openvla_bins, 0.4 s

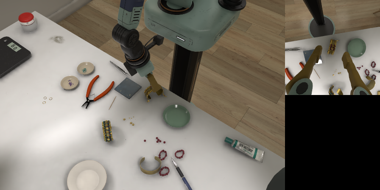R 24 -51 878, 30 44 84, 46 71 -53, 60. Camera 1525, 1 -60 -80

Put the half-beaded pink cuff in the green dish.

132 145 154 128 130 130 153
